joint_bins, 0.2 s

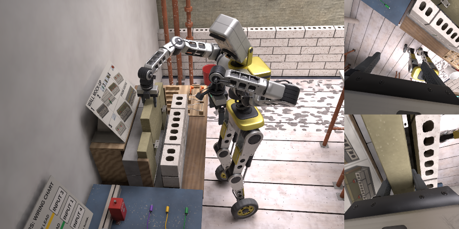R joints 114 3 -116 56 -57 84 -24, 539 -24 391, 0 0 -100, -94 34 0, 50. L joints 13 127 18 111 137 -103 28, 278 337 559, 0 0 -100, 0 -100 0, 110. Torso joints 481. Base. Camera 630 1298 1470, -12 -74 -66, -97 22 -8

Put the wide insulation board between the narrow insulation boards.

123 129 126 132 124 121 130 92 128 128 128 128 128 128 128 255 128 128 128 128
